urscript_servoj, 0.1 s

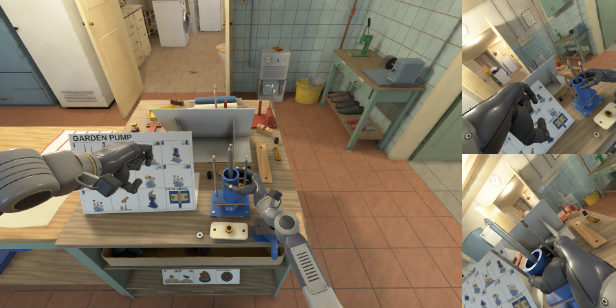R joints 9 8 -22 80 81 -18 4, 580 2 169, 36 92 -14, 93 -36 3, 51, tips 16 21 124, 20 86 125, 3 87 125, -13 86 122, -27 81 109. L joints 83 99 -89 126 68 -37 44, 459 208 329, 25 -18 -95, -92 26 -29, 20, tips 17 -23 106, 17 -72 108, 6 -43 74, -10 -40 66, -21 -39 60. Torso joints 671. Base. Head 0 43. Camera 118 2 717, 73 0 -68, 0 -100 0
servoj([0.1489, 0.1474, -0.3902, 1.4030, 1.4179, -0.3170, 0.0779]) # right
rq_move(120) # right
set_thumb([0.016, 0.021, 0.124]) # right
set_index([0.020, 0.086, 0.125]) # right
set_middle([0.003, 0.087, 0.125]) # right
set_ring([-0.013, 0.086, 0.122]) # right
set_little([-0.027, 0.081, 0.109]) # right
servoj([1.4403, 1.7233, -1.5454, 2.1992, 1.1883, -0.6520, 0.7764]) # left
rq_move(202) # left
set_thumb([0.017, -0.023, 0.106]) # left
set_index([0.017, -0.072, 0.108]) # left
set_middle([0.006, -0.043, 0.074]) # left
set_ring([-0.010, -0.040, 0.066]) # left
set_little([-0.021, -0.039, 0.060]) # left
set_torso([0.671])
set_base([0.000, 0.000, 0.0000])
set_head([0.0010, 0.7496])

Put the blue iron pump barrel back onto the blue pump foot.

servoj([0.1479, 0.1490, -0.3897, 1.3979, 1.4377, -0.3154, 0.0593]) # right
rq_move(158) # right
set_thumb([0.017, 0.031, 0.122]) # right
set_index([0.020, 0.080, 0.125]) # right
set_middle([0.003, 0.084, 0.125]) # right
set_ring([-0.013, 0.085, 0.122]) # right
set_little([-0.028, 0.082, 0.109]) # right
servoj([1.4413, 1.7224, -1.5461, 2.2004, 1.1868, -0.6518, 0.7768]) # left
set_thumb([0.017, -0.022, 0.106]) # left
set_index([0.017, -0.071, 0.108]) # left
set_base([0.000, 0.000, -0.0001])
